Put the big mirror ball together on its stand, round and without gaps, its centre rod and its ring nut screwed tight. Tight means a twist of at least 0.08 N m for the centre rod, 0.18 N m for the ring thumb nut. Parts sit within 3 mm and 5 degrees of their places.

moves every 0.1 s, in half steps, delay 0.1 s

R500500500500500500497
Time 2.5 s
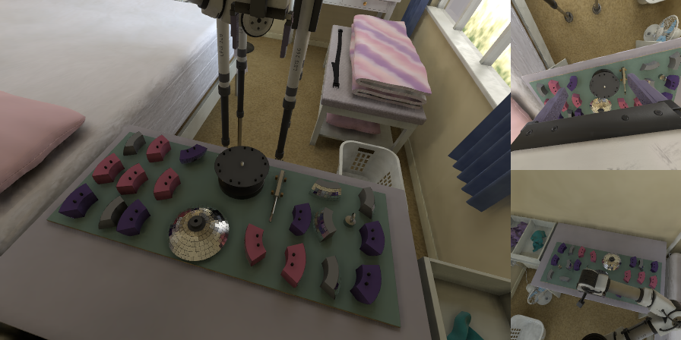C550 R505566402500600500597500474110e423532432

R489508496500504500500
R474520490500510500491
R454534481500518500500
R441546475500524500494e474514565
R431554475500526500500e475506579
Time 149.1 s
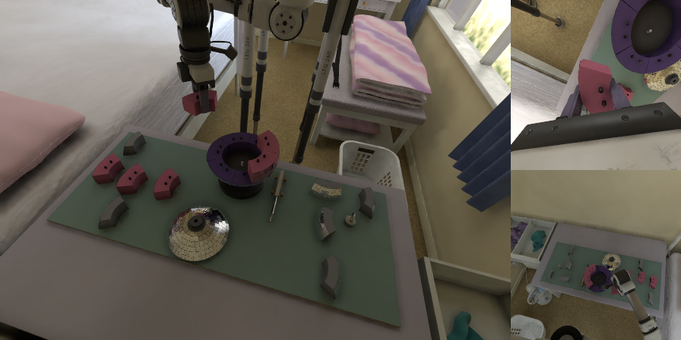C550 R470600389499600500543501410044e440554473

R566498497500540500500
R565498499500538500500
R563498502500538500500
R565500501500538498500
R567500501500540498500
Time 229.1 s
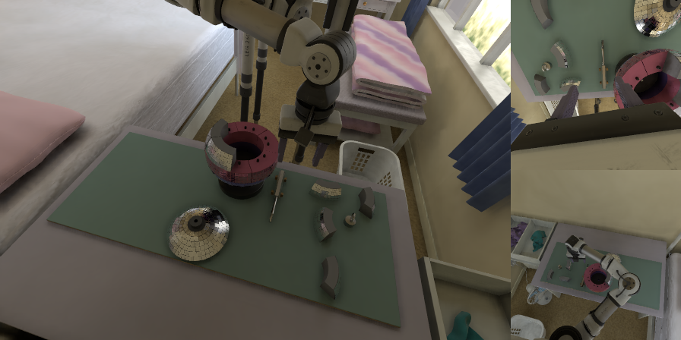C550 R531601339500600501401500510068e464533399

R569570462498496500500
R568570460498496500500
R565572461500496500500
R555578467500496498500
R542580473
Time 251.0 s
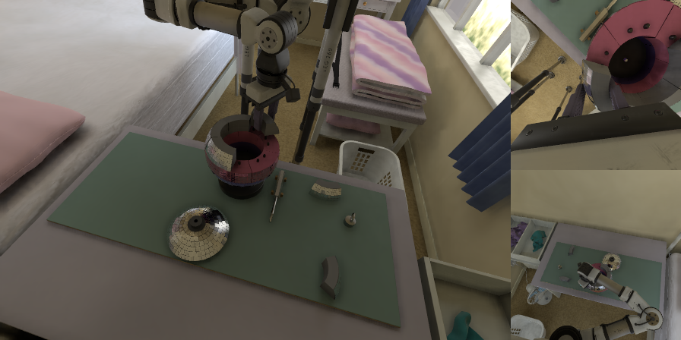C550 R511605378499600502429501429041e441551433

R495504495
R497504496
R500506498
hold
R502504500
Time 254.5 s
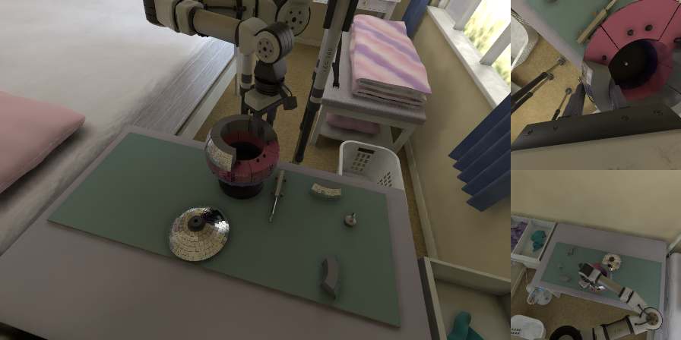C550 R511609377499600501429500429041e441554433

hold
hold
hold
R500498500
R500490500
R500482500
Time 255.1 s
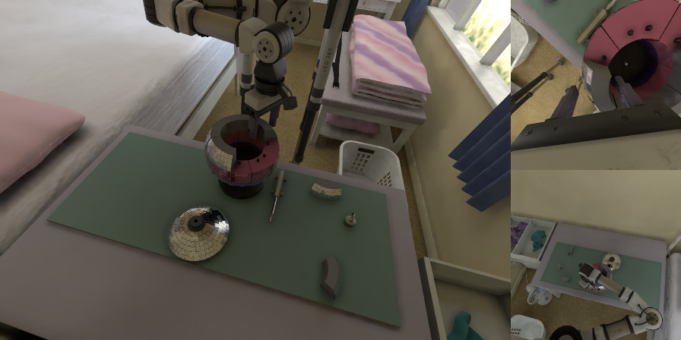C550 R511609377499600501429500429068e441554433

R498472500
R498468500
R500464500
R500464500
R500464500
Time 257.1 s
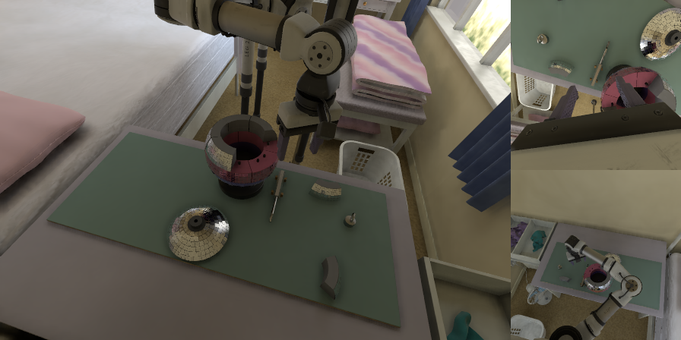C550 R530597341499600501404500471071e461541398

R550552413498528500500
R549554413498530498500
R545556416498528498497
R539556417498528500500
R537554419498528500500
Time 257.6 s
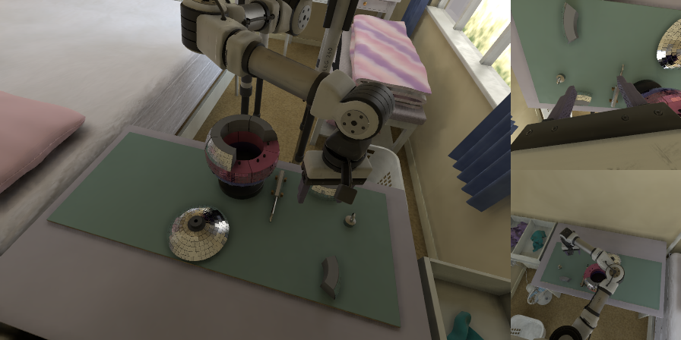C550 R542609319500600501400500496075e478548382

R539554417498528500500
R543556416498528500500
R542562420498526500500
R534570434498522500500
R519564458498514500500
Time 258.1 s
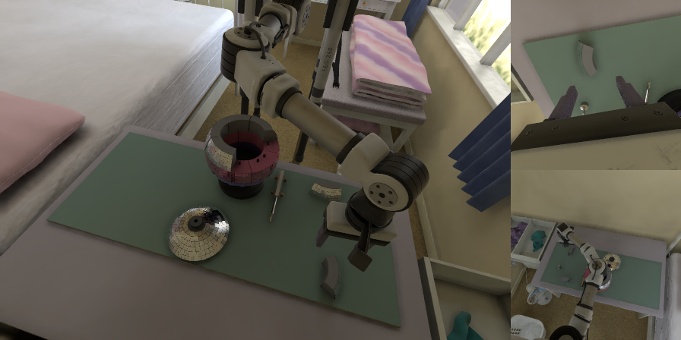C550 R552623299500600501402500520072e499557371

R509554482
R501540494
R499532496
R500528498
R502528498
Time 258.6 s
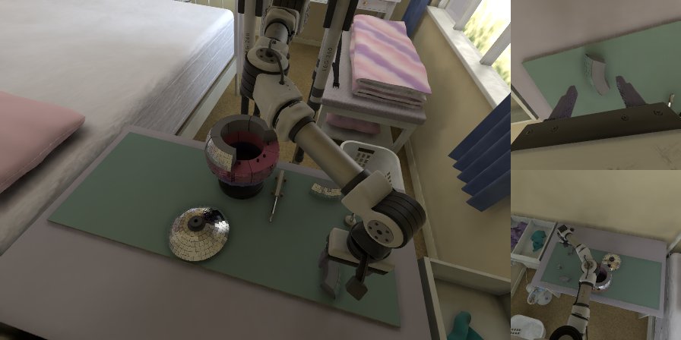C550 R555636293500600501403500526072e508564368

R502528500
R500528500500500500497
R498528500
R498528500
R498524500
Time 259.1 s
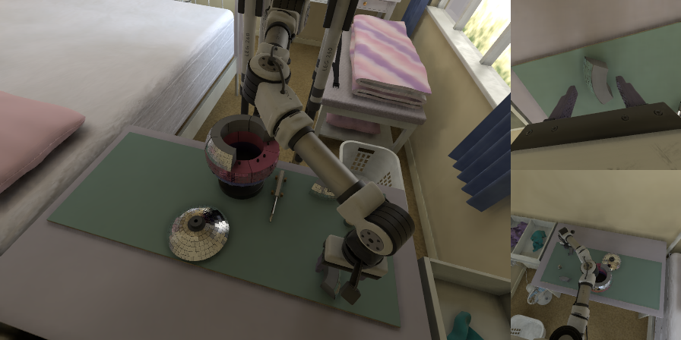C550 R555643293500600501403500526072e509568368

R498520500
R498514500500500500497
R500510500
R500504498500500500497
hold
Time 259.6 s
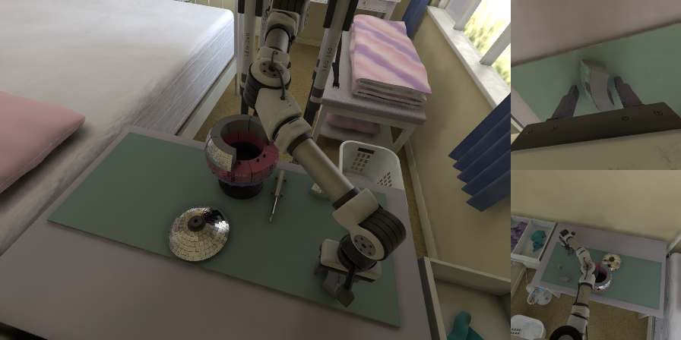C550 R555647293500600501403500526066e510570369

R500500500500500500497
hold
R500500500500500500497
hold
R500500500500500500497
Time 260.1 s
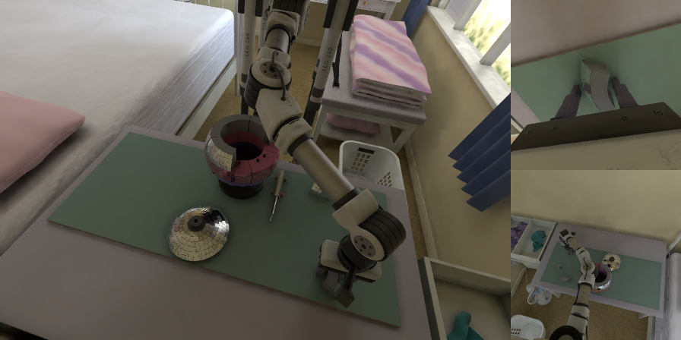C550 R555648293500600501403500526057e510570368

hold
R500500500500500500497
hold
R500500500500500500497
hold
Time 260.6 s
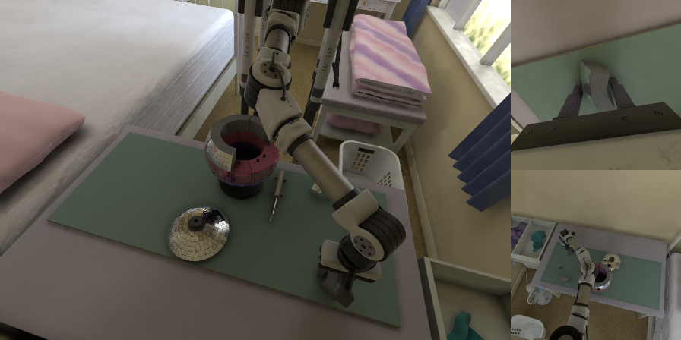C550 R555648293500600501403500526051e510570368

R500500500500500500497
hold
R500500500500500500497
hold
R500500500500500500497
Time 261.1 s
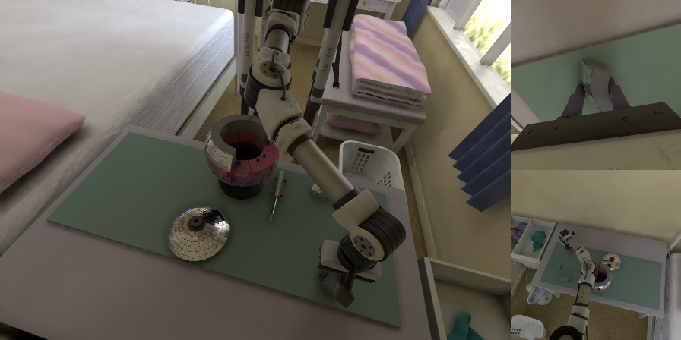C550 R555648293500600501403500526042e510570368

hold
hold
R500500500500500500497
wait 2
R500494498
R500484498
R500464498
R498448500
R495428505
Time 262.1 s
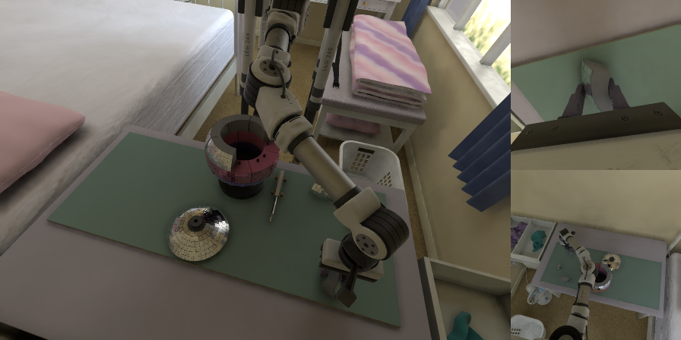C550 R555644292500600501403500526040e509569368

R492418515
R487418533
R480426548500500500500
R473434559
R470438564
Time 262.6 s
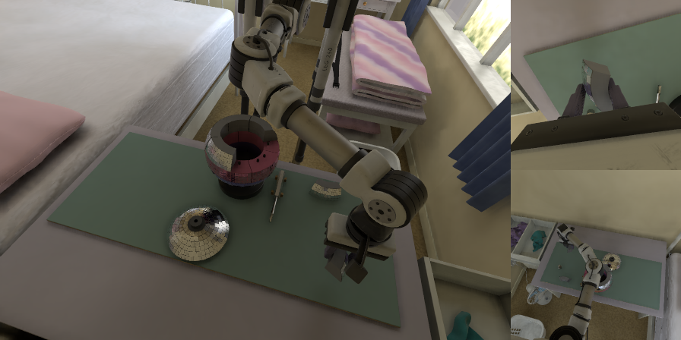C550 R552625298500600500403500526040e499558371

R468438566
R467438568
R467440570
R467442570
R469444568e444474544
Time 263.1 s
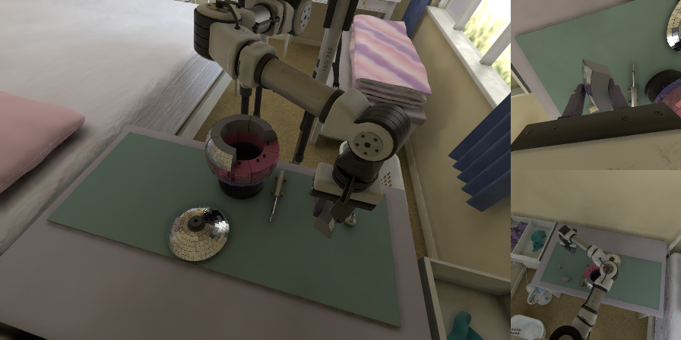C550 R544610315500600500403500526040e481548380

R466444566
R467446570
R465448573
R464462579
R463474581
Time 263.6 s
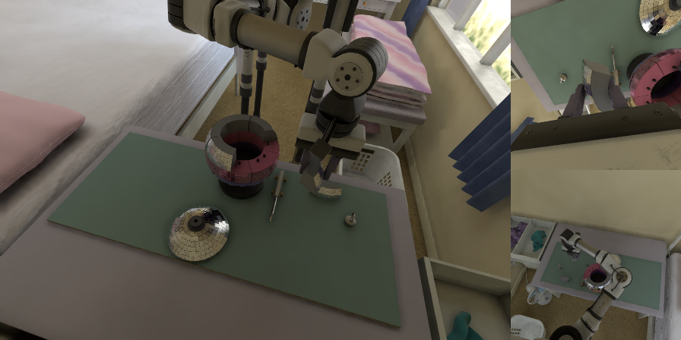C550 R536596332500600500403500526040e468540392

R463490585
R461502585
R462520577
R464534563
R474540537
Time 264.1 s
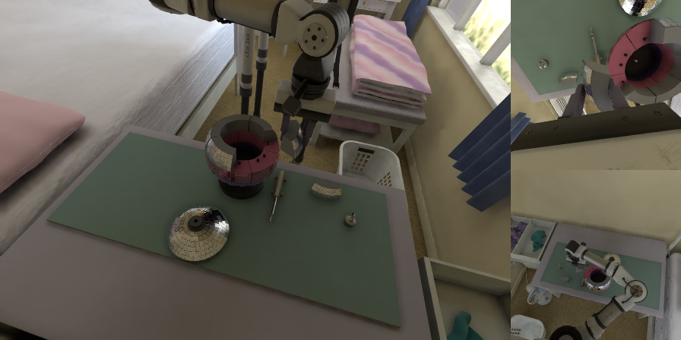C550 R526594353500600500403500526040e455538408

R482538513
R484528501
R480518501
R478510504
R483508505
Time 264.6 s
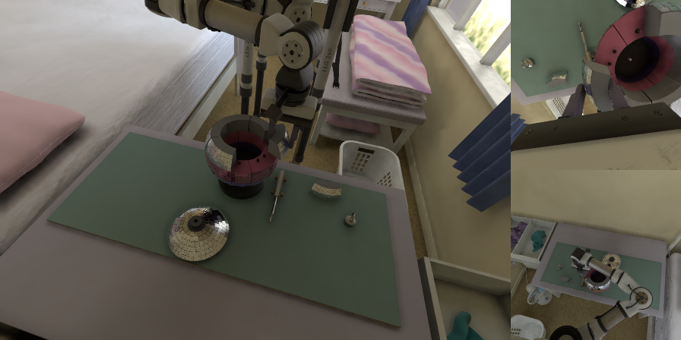C550 R521602358500600500403500526040e450542414

R485506505
R487506504
R490504502
R494504501
R496504501
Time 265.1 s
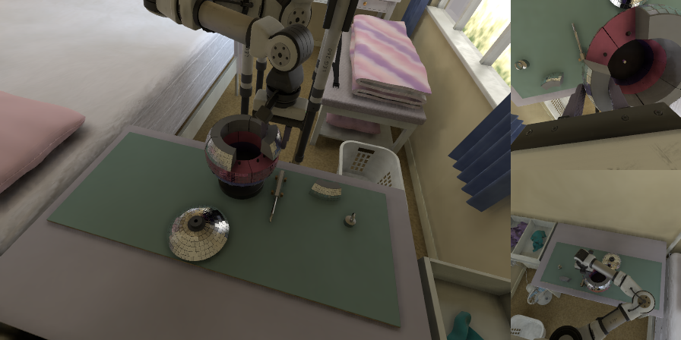C550 R517604359500600500403500526040e448543417

R496504503
R498506500
R500506498e499510496
hold
hold
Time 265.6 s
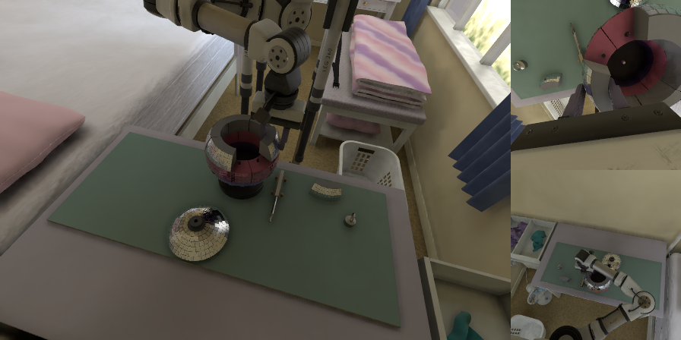C550 R516605359500600500403500526040e448544418

hold
hold
R498500502
hold
R499502504502500500500
R498504502
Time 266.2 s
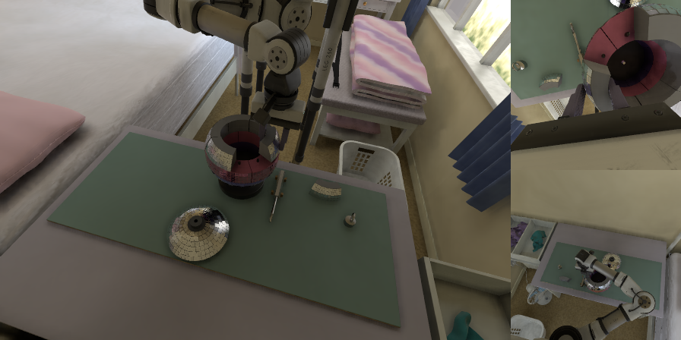C550 R516605359500600500403500526040e448544418

R498506502
R500506500
hold
R500504500
R500506500
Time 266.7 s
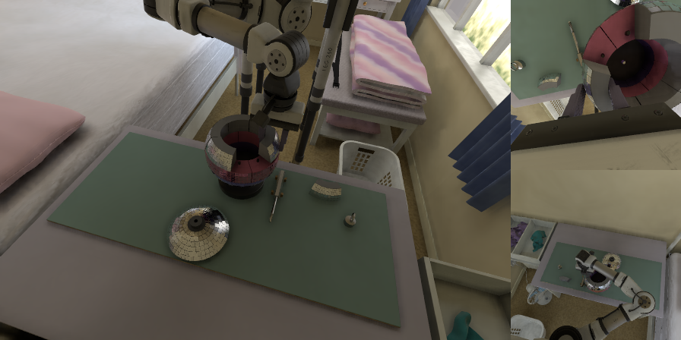C550 R516607359500600501403500526040e448545418

R500508502
R500506502
R500506500
R500506500
hold
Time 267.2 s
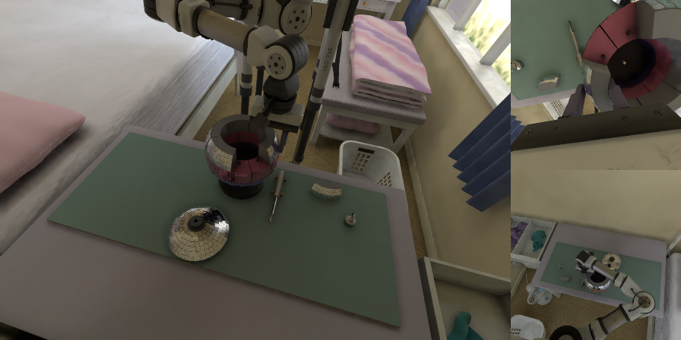C550 R516608359500600501403500526040e448546418

R500504500
hold
hold
hold
R500504500
hold
hold
hold
R500500500
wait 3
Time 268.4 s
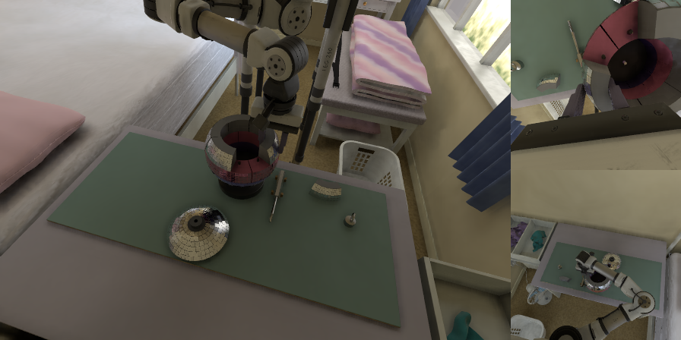C550 R516609359500600501403500526040e448546418

R500500500500500500528
hold
hold
hold
hold
hold
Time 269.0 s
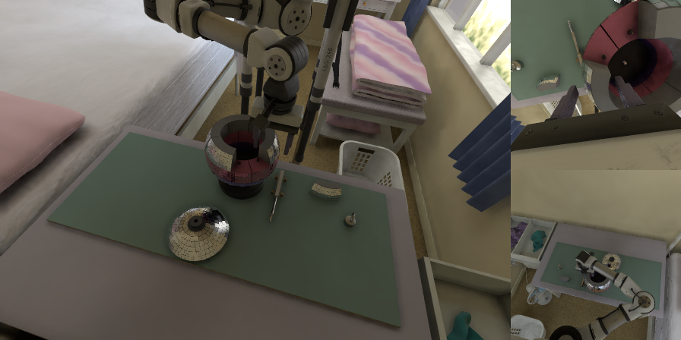C550 R516609359500600501403500526068e448546418

R500498500
R498490498
R498482498
R500472500
R500466502
R502464500
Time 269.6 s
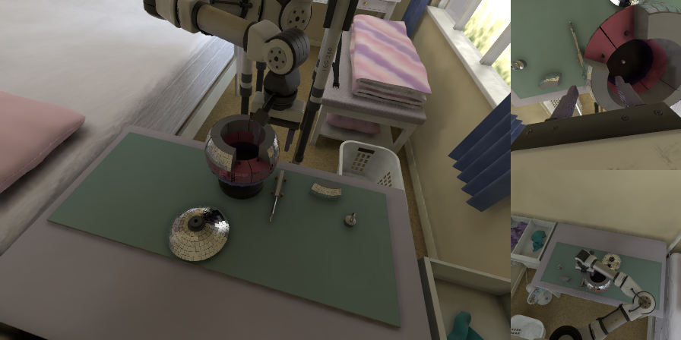C550 R516605359500600501403500526068e448544418

R502464500
R502466500
R498474500
R498486500
hold
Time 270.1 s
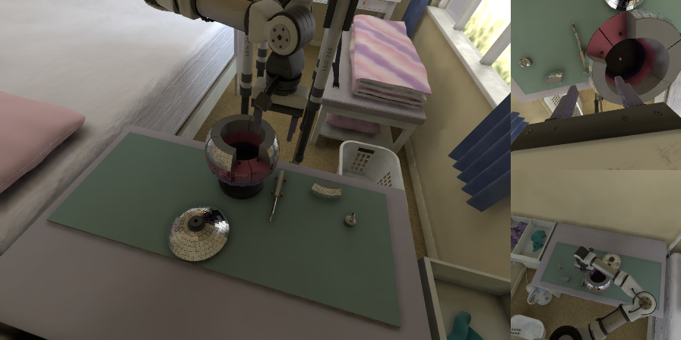C550 R516597359500600501403500526068e448540418

hold
hold
R508500499500492500500
R518498497500482500504
R528496495498472500500
R532496495498466500500
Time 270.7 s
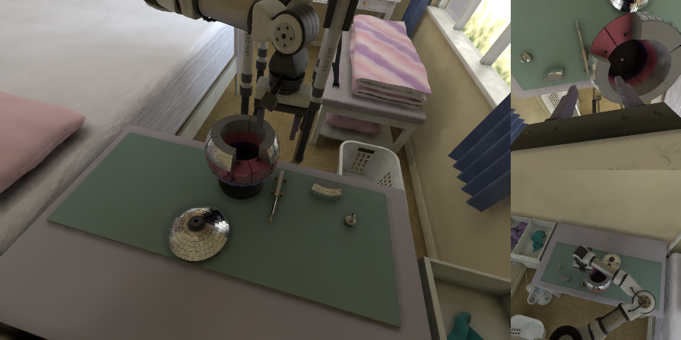C550 R518596359500600501402500518068e449540417

R534498496500462500500
R534498496500462500500
R534496496500462500500
R534496496500462498500
R532498497500462498500
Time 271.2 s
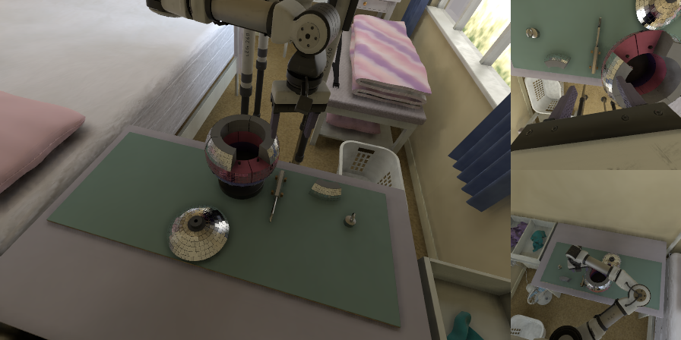C550 R527595358500600500401500485072e453541410

R532502499500462500500
R530506497498464500500
R532512497498462500500
R536520496500462500500
R542528495500462500500e524526462
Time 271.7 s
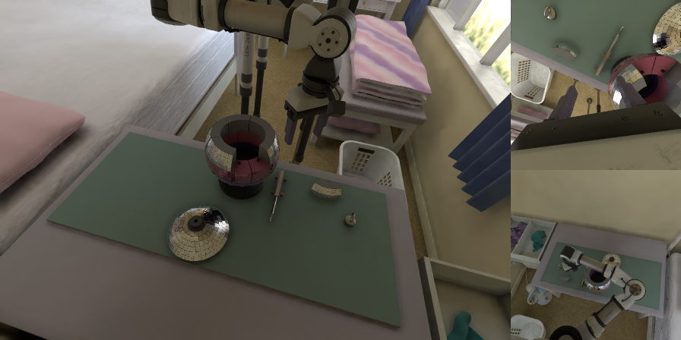C550 R535597357500600499411500454072e457542404

R544536495500464500500
R542542495500464500500
R538546496500462500500
R538546496500462498500
R540546495500462498500
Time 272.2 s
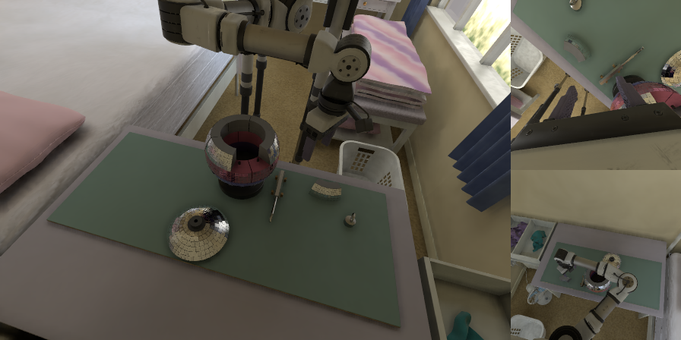C550 R545607356500600500431500427072e463549395

R539546492500462500500
R539546492500462500500
R537546492500464500500
R537544494500464500500
R536546494500464500500
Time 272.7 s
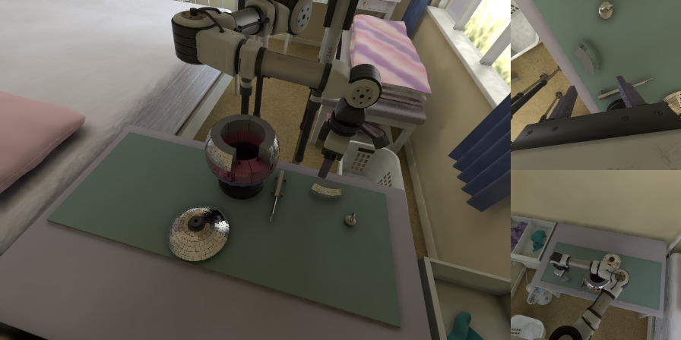C550 R555618354500600500458500409072e470555387

R532554499500466498500
R526560500500472498500
R516554501498484500500
R508544501
R500534502
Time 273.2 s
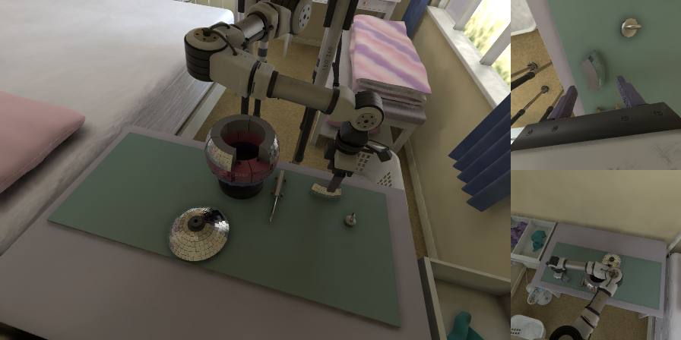C550 R561632354500600500480500402072e476562382

R498528500
R500526498
R500528498
R502530500
R500530500500500500497e500524502
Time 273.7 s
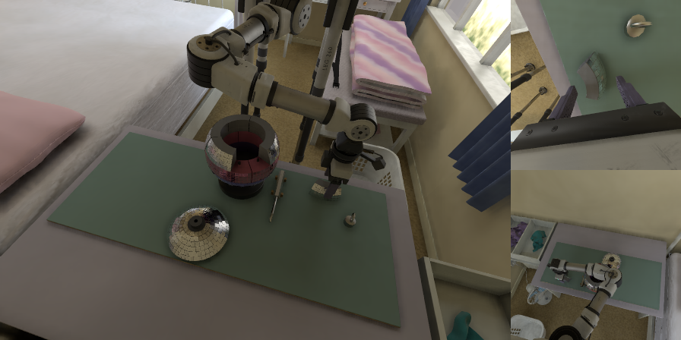C550 R561639354500600500480500402072e477565382

R500528500e500524502
R500526502e500518502
R502522500500500500497
R502518500
R500514498500500500497
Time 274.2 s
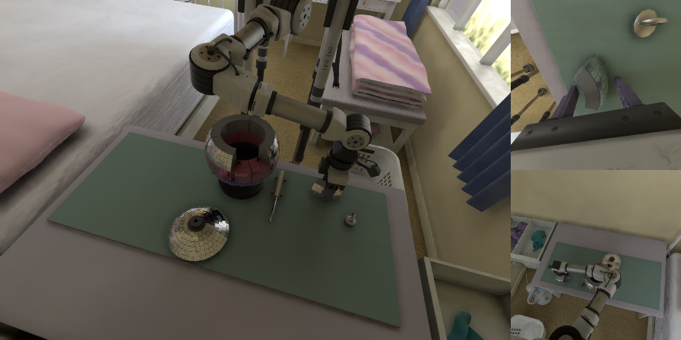C550 R562646354500600500480500402066e477570382

R500510498
R500504498500500500497
R500502500
R500500500500500500497
hold
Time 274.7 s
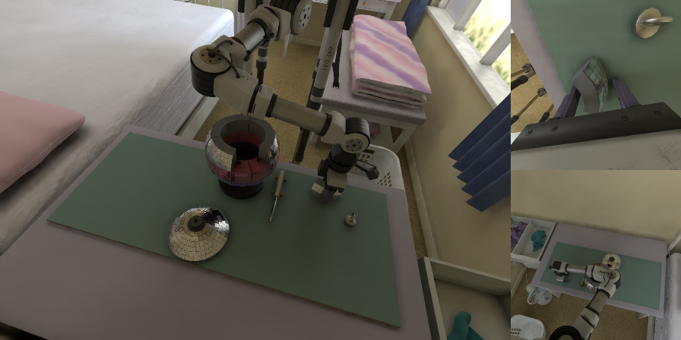C550 R562647353500600500480500402057e478571382

R500500500500500500497
hold
R500500500500500500497
hold
R500500500500500500497
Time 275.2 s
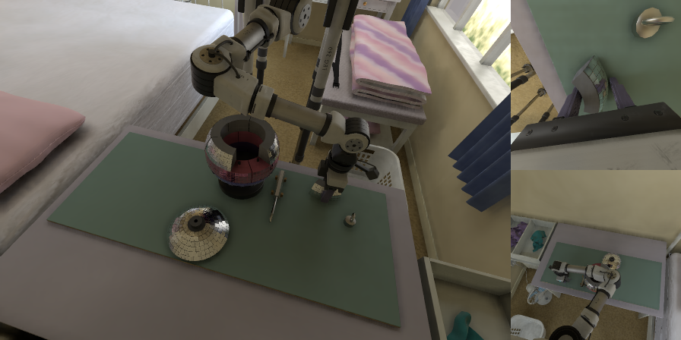C550 R562647353500600500480500402051e478571382

hold
R500500500500500500497
hold
R500500500500500500497
hold
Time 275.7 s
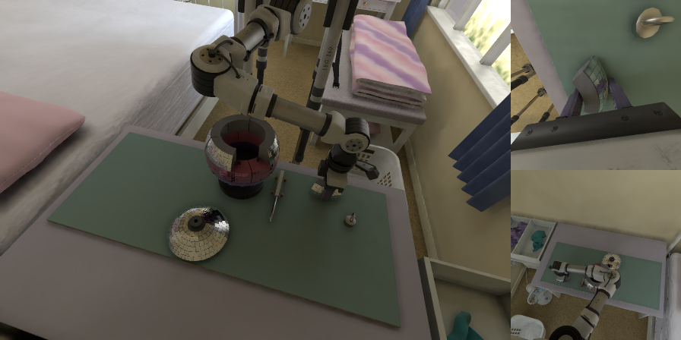C550 R562647353500600500480500402042e478571382

R500500500500500500497
hold
R500500500500500500497
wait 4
R500492500
R502482500
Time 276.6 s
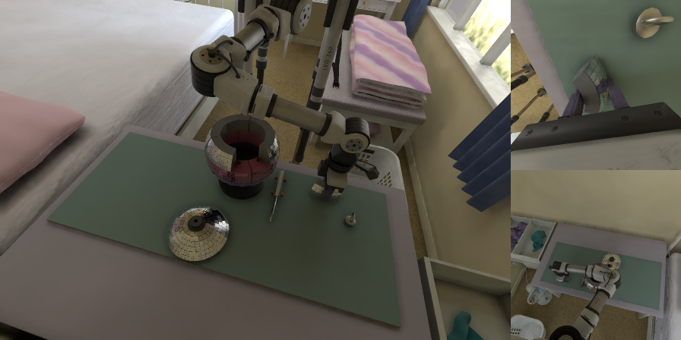C550 R562647354500600500480500402040e478571382

R502464500
R504446499
R498424498
R491408497
R477402494500494500500
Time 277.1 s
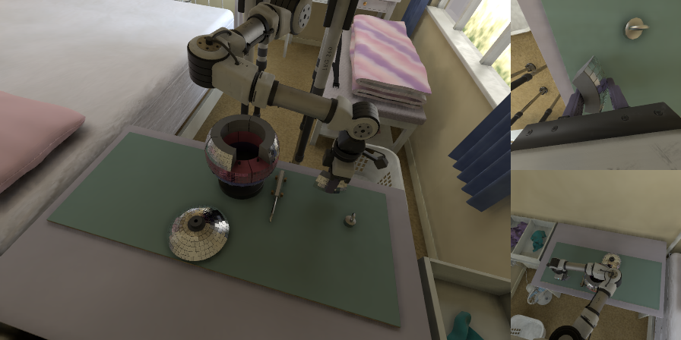C550 R562634353500600500480500402040e477565382

R464406490500490500500
R455412487500488500500
R451416486502490500500
R451416484502490500500e470468529
R446414482500488500500
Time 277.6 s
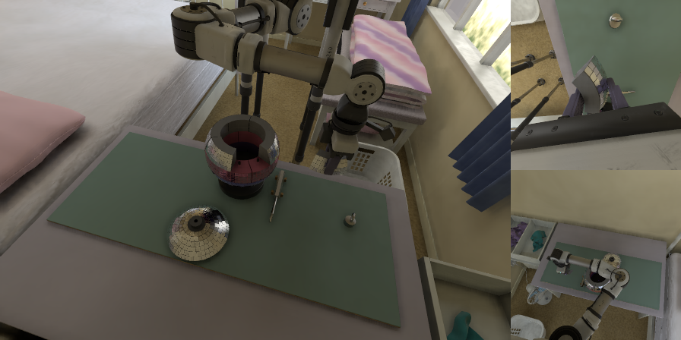C550 R552611351500600500488500401040e470553387

R445418485500488500500
R439422486500488500500
R428444481500484500500
R415466477500480502500
R404486471500478502500
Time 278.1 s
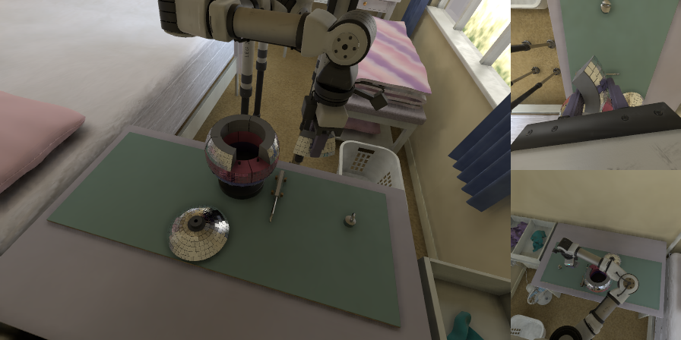C550 R536593346501600500500500400040e462545396

R400494470500478500500
R399498468500478500500
R402500470500478500500
R415516475500480500500
R429534485500484500500
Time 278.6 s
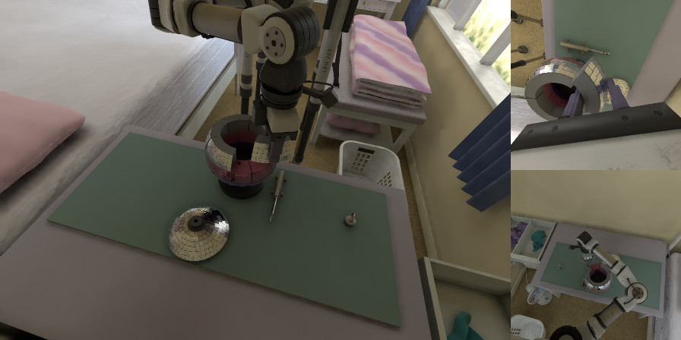C550 R511592339501600500519500402040e454548406

R457544499
R483542509
R495530517
R495518521
R495510521
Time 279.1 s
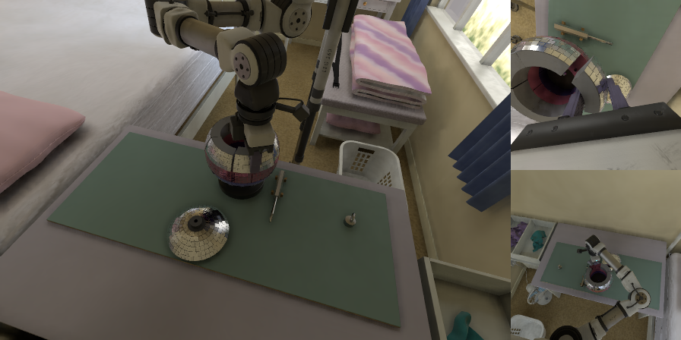C550 R503601340501600500525500403040e450553412

R495508519
R497506517
R496506513
R498506511
R499506506
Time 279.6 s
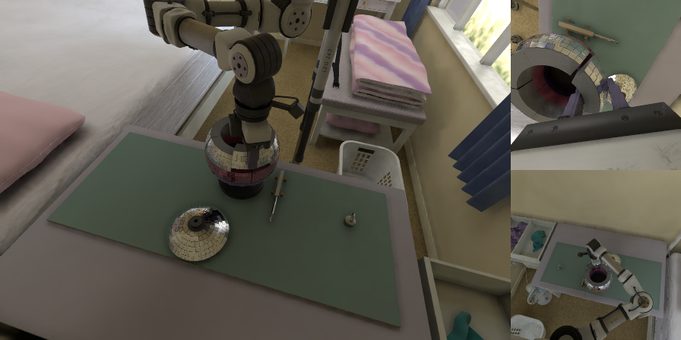C550 R502603344501600500524500403040e448554416

R501506504
R500506502
R498506502
R498506502
hold
